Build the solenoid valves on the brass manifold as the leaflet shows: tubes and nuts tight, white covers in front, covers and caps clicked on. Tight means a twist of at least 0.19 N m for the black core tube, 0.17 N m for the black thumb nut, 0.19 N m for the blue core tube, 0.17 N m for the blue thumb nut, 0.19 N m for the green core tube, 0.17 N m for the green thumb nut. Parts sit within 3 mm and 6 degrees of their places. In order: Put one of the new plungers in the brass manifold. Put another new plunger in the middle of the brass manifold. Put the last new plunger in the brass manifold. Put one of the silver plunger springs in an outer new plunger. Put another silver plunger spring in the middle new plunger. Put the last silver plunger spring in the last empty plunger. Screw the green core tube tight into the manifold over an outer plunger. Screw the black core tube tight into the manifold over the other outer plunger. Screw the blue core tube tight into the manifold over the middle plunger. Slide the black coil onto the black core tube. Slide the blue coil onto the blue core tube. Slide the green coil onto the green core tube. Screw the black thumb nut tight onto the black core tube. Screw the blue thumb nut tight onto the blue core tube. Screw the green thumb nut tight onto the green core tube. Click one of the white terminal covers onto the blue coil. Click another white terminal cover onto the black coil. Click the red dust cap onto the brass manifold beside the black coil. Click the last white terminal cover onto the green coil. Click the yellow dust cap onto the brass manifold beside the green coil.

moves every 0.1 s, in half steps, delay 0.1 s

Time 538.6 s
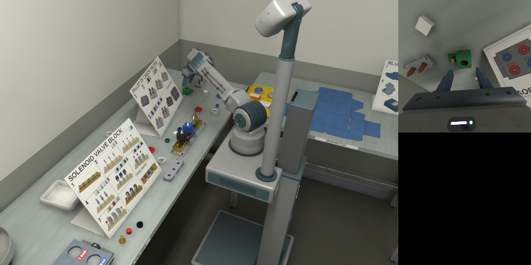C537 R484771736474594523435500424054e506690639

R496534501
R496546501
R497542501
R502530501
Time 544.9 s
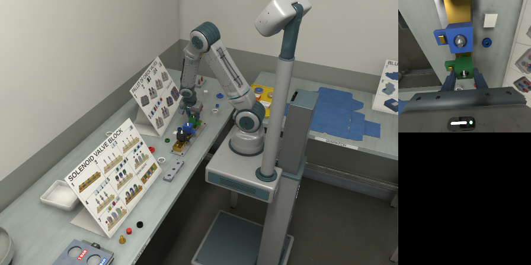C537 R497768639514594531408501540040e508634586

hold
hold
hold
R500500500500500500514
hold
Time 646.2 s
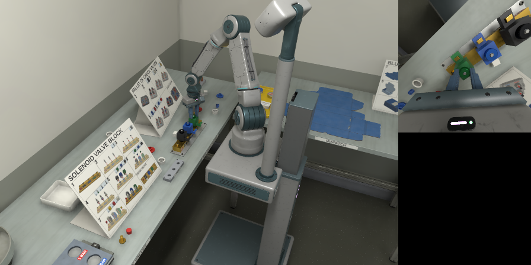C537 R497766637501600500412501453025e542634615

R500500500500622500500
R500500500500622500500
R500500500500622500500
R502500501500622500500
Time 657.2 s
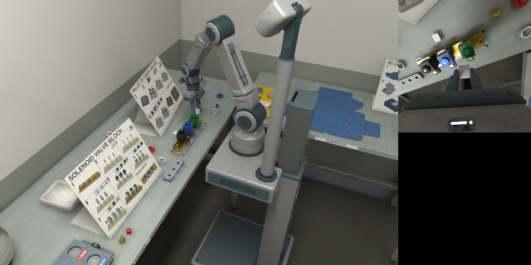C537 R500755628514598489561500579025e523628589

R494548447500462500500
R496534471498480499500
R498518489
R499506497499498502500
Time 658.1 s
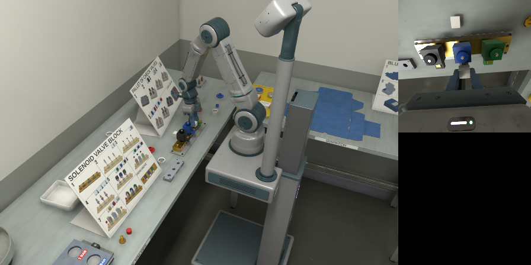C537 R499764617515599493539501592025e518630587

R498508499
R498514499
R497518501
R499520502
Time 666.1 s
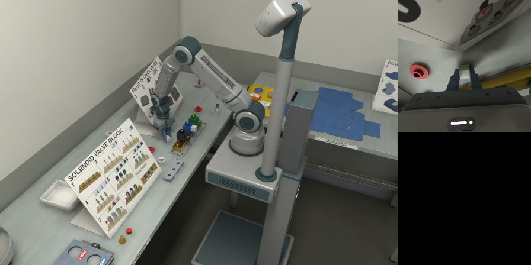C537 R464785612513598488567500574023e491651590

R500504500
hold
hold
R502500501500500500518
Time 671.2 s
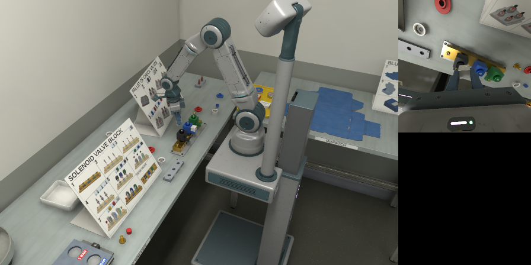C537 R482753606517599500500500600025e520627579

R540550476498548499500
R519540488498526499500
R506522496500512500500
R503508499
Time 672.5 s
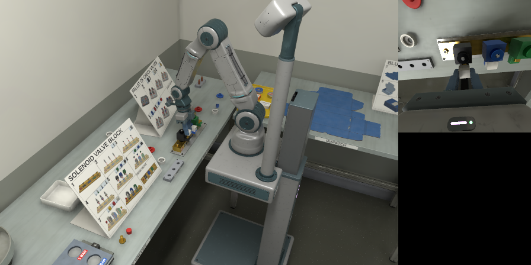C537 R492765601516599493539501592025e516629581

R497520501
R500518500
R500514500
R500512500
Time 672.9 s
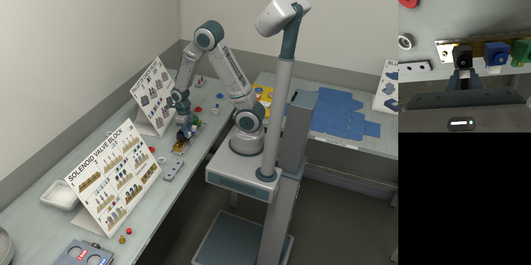C537 R491769601516599493539501592025e512631582

R500510500
R500508500
R500508500
hold
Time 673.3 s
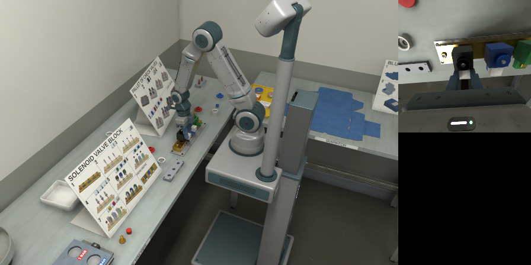C537 R491770601515599493539501592025e511632583

hold
R500500500
hold
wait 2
R500500500500500500516
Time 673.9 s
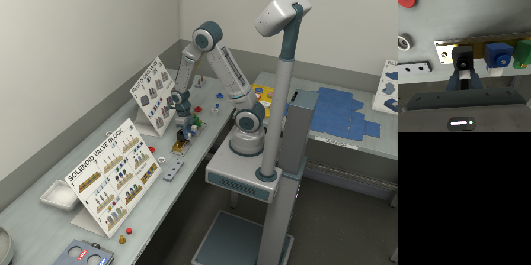C537 R491770601516599493539501592025e511632583

hold
hold
hold
R500496500
R500488500
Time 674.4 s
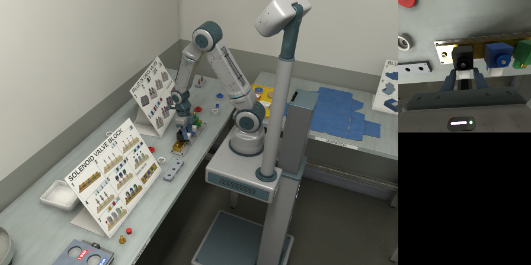C537 R491770601516599493540501592041e511632583

R499476497
R494458487
R488446470
R477448441
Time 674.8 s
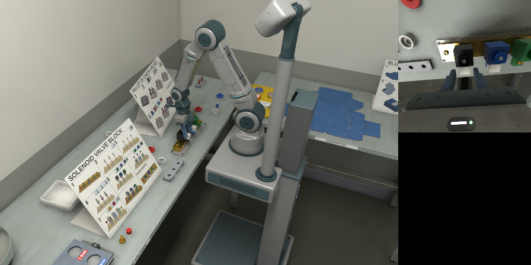C537 R491766600516599493539501592041e515630580

R467460414500500500492
R459470391
R455476377
R454486368
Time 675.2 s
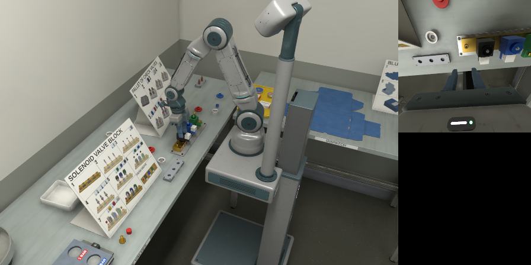C537 R484757584515599493539500592033e521625571

R453494366
R452504368
R451512372
R448518373
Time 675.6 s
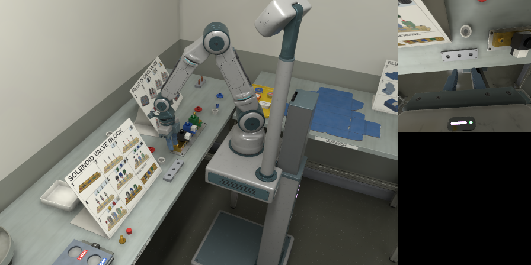C537 R475755557516599493539500592033e518626561

R445520371
R445520371
R446522372
R446526372
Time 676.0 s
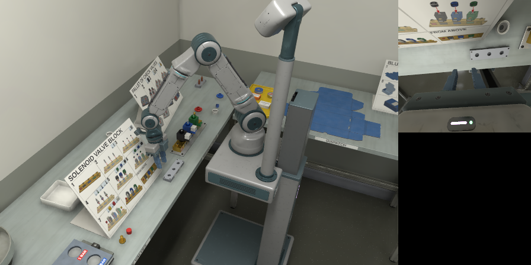C537 R464759530516599493539500592033e508633550

R449532371
R450536369
R450538369
R446538372
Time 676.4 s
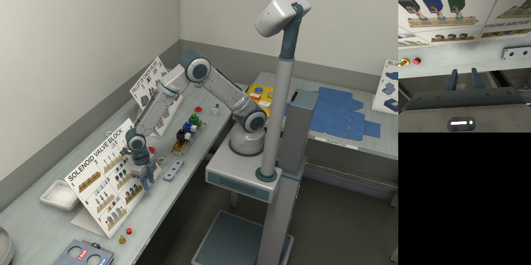C537 R453765504516598493539500592033e498644536

R448538379
R452536387
R461534403
R471526428
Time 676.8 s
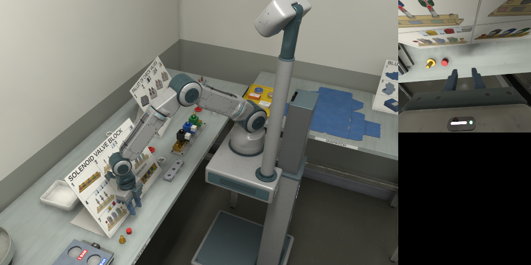C537 R443772478516598493540500592033e491661521

R480516455
R489506479
hold
hold
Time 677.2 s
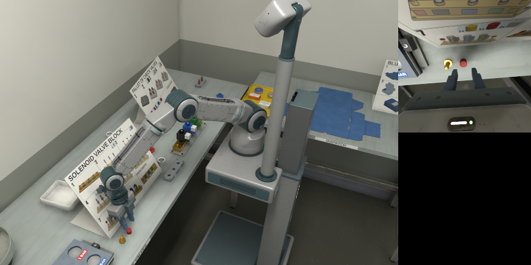C537 R438776467516599493539500592033e488670515

hold
hold
R499516502
R497532501
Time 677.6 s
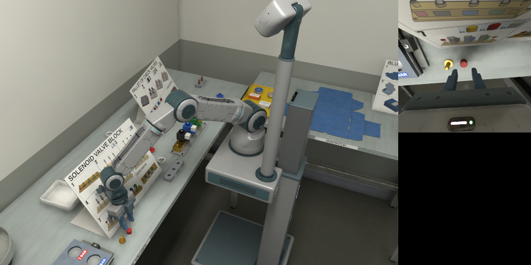C537 R438776467515599493539501592033e488670515

R500544500
R500542500
R502532501
R502518501
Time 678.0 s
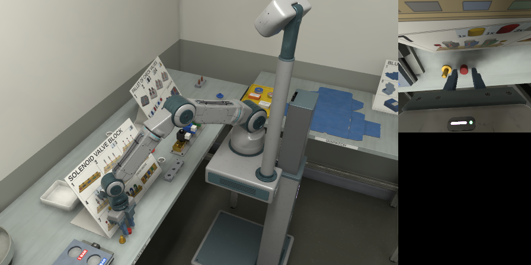C537 R438785467516599493539500592033e486675514

hold
hold
hold
R500500500500500500476
hold
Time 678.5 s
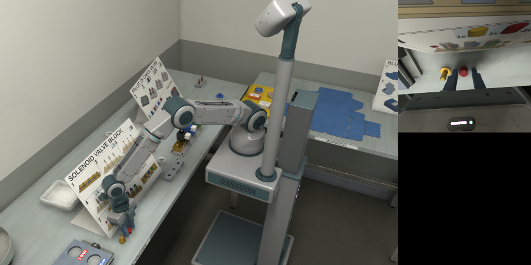C537 R438786467515599493539501592033e486676514

hold
hold
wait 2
R499486502
R501470503
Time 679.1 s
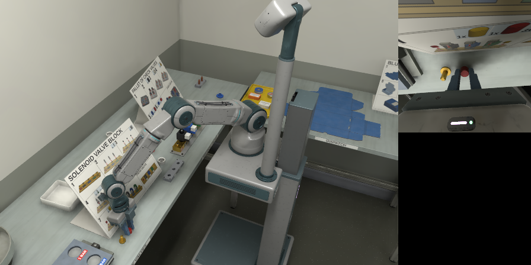C537 R438786467516599493539500592020e486676514

R502446505500502500500
R506432513500506500500
R512428538500514500500
R522434568501524498500
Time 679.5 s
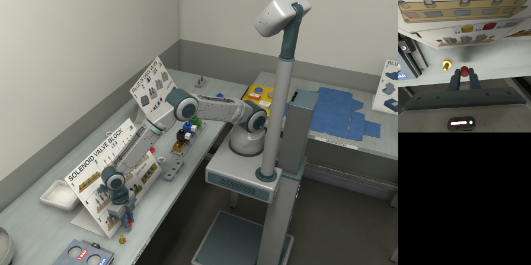C537 R439775469515599492542501591020e488669516

R532442599501536498500
R539452621501544498500
R541462634500548500500
R541472638500548500500
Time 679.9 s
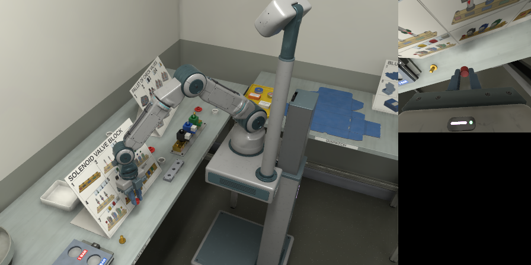C537 R446764490513599488565501576020e495651527

R543480639501548498500e543436563
R545488640501548498500
R545492640501550498500
R544496644500550500500
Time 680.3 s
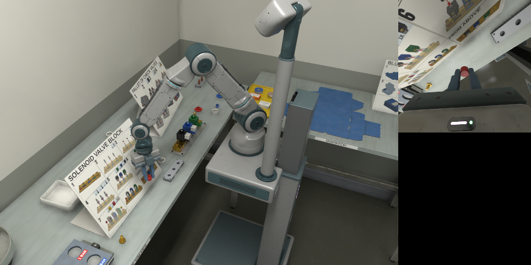C537 R455760518508598484587501550020e504637541

R539498644500548500500
R539502644501548498500
R540510642501548498500
R540518642503550499500
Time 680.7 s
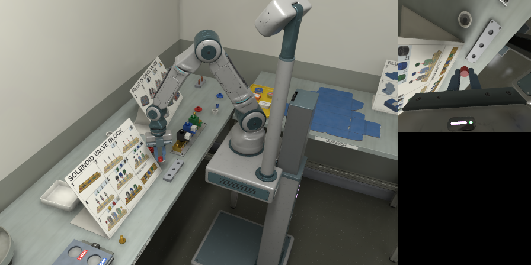C537 R463760548503598482599500517020e511630554

R540530636503550499500
R540540629500548500500
R540546623500546500500
R539544616500542500500
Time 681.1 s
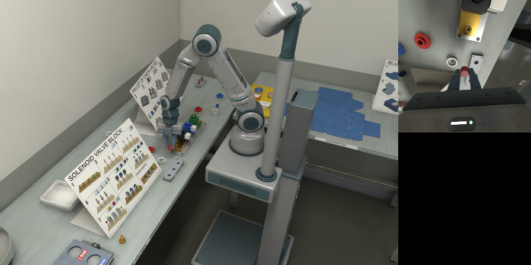C537 R472767575496598482598500482020e510630567

R529534589502534501500
R518522562502522501500
R508510531503512499500
hold
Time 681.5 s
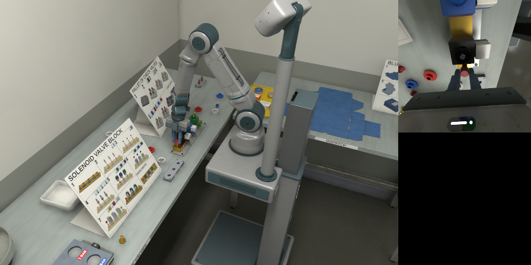C537 R477773592493598484592501461020e508634581

R500500500500500500500
hold
hold
hold
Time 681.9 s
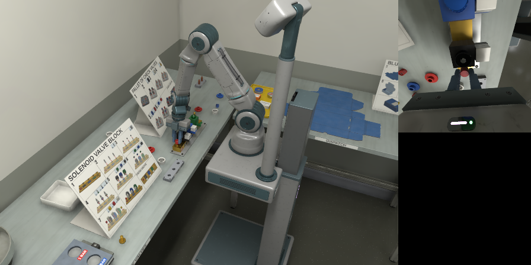C537 R477773592493598484592500461020e507634581

R501502498
R503504499
R502508501
R502512501
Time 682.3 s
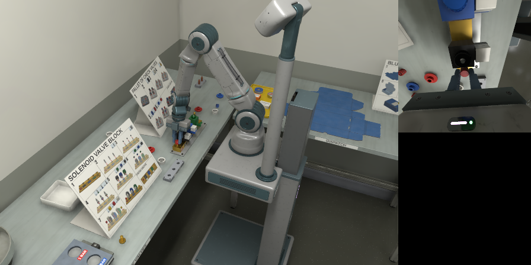C537 R477774592493598484592500461020e507634582

R500514500
R500514500
R500514500
R500514500
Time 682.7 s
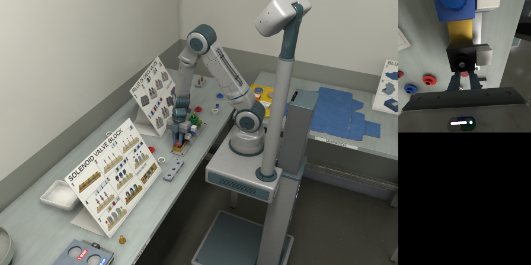C537 R478777592493598484592500461020e506636584

R500512500
R500512500
hold
hold
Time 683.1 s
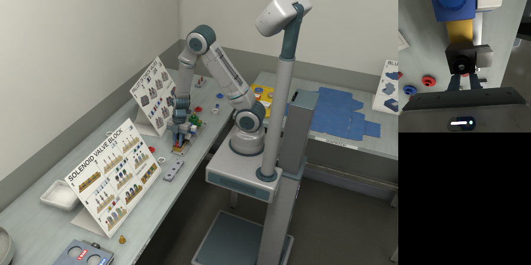C537 R478778592492598484592501461020e505637585

hold
R500500500
hold
hold
hold
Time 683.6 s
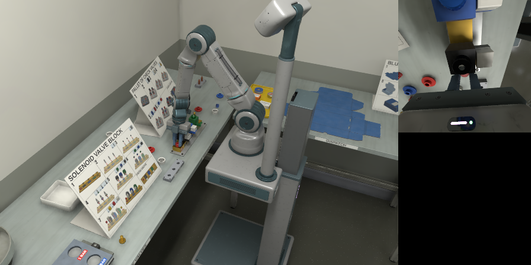C537 R478778592493598484592500461020e505637585

R500500500500500500515
R500500500500500500513
hold
hold
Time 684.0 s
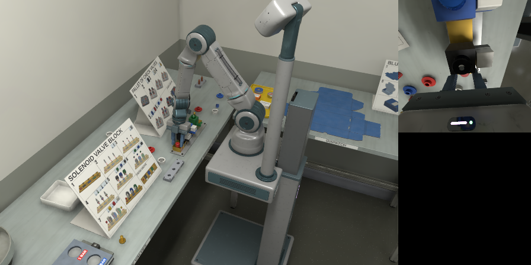C537 R478778592493598484592501461033e505637585

R500498500
R500490500
R500474500
R500448500
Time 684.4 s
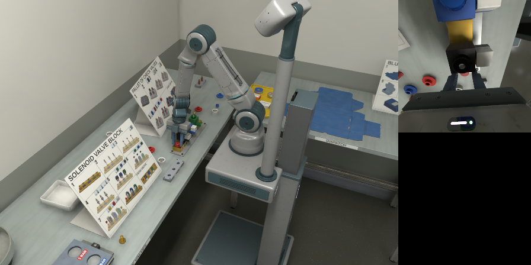C537 R477777592493598484592501461033e505636584

R502430505
R507424517500502500500
R512430538497506501500
R520438569496512501500
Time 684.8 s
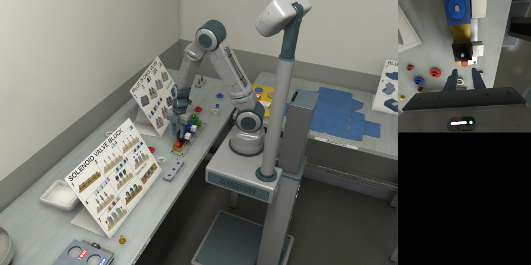C537 R478763594492598484592501460033e514629577

R527452595493516502508
R532470618490520503500
R533490631490522505500
R534506636492522505500
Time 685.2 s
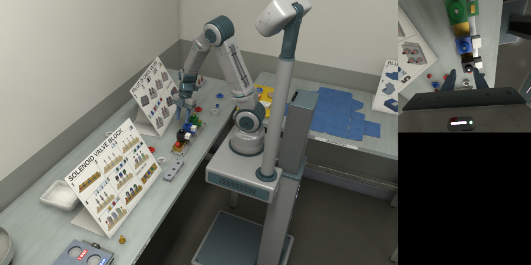C537 R484754615488597480586500449041e522626582

R536514636492522505500
R536518636492522505500
R535522638493524508500
R532524639493524508500
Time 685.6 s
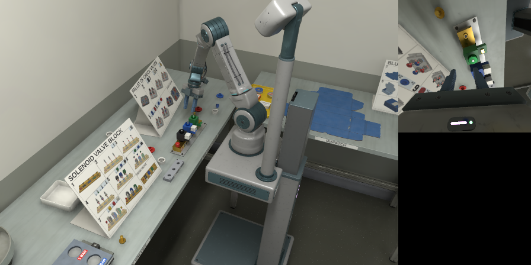C537 R491757643481595476577500436041e519633599

R530522641493524508500
R530524641494522506500
R532524639495522507500
R531526639495524509500
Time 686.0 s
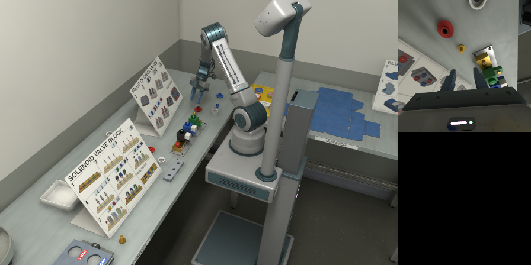C537 R498762671472593475566499424041e519646619

R531526639494524511500
R532524639494524511500
R533522638497522509500
R531522631497522508500
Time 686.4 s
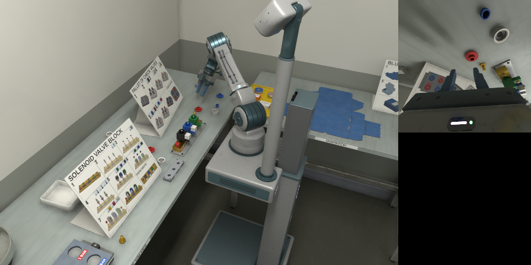C537 R505767700462589476552499415041e525664638

R525524613497518508500
R518520585500514506500
R510512555501510504500
R501502526501506503500
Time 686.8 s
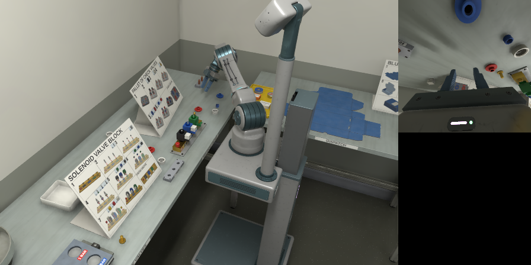C537 R511771721456587479542500409041e535685651

hold
R497500501
hold
B502500500
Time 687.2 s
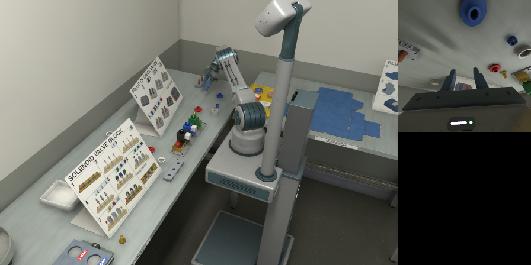C537 R510771723455587480541500409041e537688653

B512500500
B527500500
B543500500
B554500500
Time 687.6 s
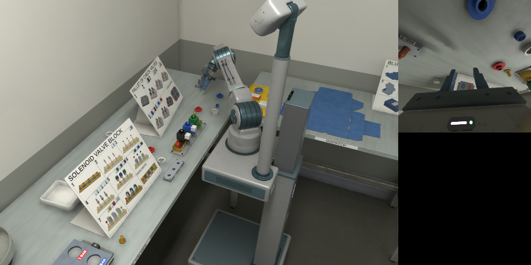C537 R505771726454587480541501409041e533688655

B559500500
B557500500
B550500500
R503498499 B538500500
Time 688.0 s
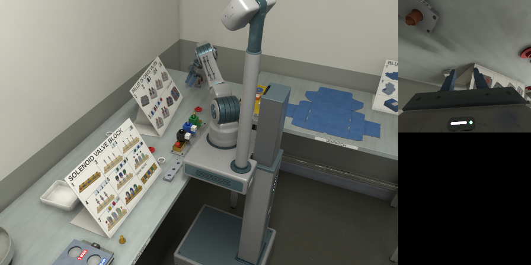C537 R483771736455587480541500409041e512688664

B523500500
hold
hold
hold
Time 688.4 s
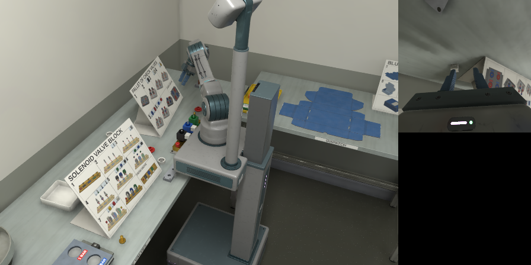C537 R475771739455587480541500409041e502688669

hold
hold
hold
hold
